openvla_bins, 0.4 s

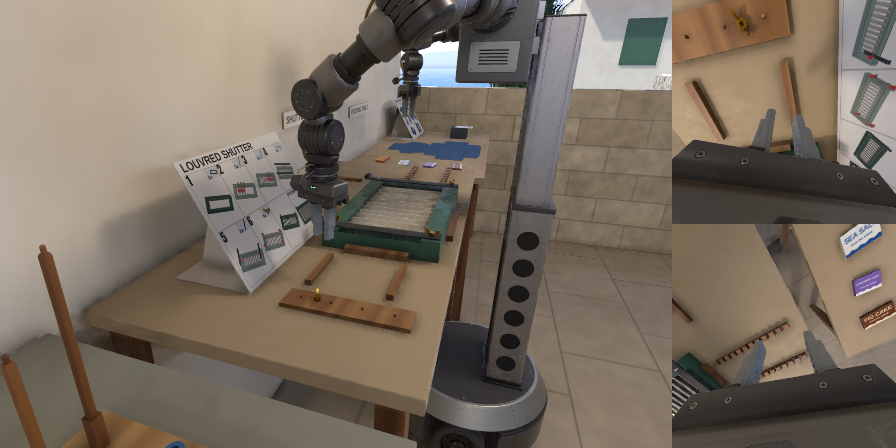R 315 -479 1782, 0 93 36, 60 -29 74, 54. L -28 17 900, 1 93 37, -71 -26 66, 25. Base. Camera 446, 0 -93 -37

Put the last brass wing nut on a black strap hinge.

128 128 128 128 128 128 125 124 152 80 127 73 106 58 128 128 128
